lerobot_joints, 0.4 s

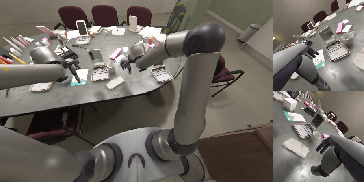R joints -17 32 117 -92 11 74, 557 -58 169, 0 0 -100, 90 43 0, 56, tips 16 15 137, 26 87 138, 6 88 138, -15 88 133. L joints -4 15 121 -79 25 76, 537 274 228, 0 0 -100, -99 -17 0, 106, tips 16 12 136, 28 -115 137, 6 -116 138, -18 -116 134. Camera 37 -16 689, 52 -12 -85, -23 -97 0
{"right_j1.pos": -16.8, "right_j2.pos": 31.9, "right_j3.pos": 117.1, "right_j4.pos": -92.1, "right_j5.pos": 11.0, "right_j6.pos": 74.5, "right_grip.pos": 53, "right_thumb_x.pos": 16.2, "right_thumb_y.pos": 15.4, "right_thumb_z.pos": 136.6, "right_index_x.pos": 25.7, "right_index_y.pos": 87.0, "right_index_z.pos": 138.2, "right_middle_x.pos": 5.5, "right_middle_y.pos": 88.0, "right_middle_z.pos": 137.8, "right_ring_x.pos": -15.1, "right_ring_y.pos": 88.1, "right_ring_z.pos": 133.3, "left_j1.pos": -4.0, "left_j2.pos": 15.3, "left_j3.pos": 121.1, "left_j4.pos": -78.6, "left_j5.pos": 24.8, "left_j6.pos": 76.0, "left_grip.pos": 100, "left_thumb_x.pos": 16.5, "left_thumb_y.pos": 12.1, "left_thumb_z.pos": 135.8, "left_index_x.pos": 28.4, "left_index_y.pos": -114.9, "left_index_z.pos": 137.3, "left_middle_x.pos": 5.5, "left_middle_y.pos": -115.6, "left_middle_z.pos": 137.8, "left_ring_x.pos": -17.6, "left_ring_y.pos": -116.0, "left_ring_z.pos": 133.8}

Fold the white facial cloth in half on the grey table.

{"done": true}
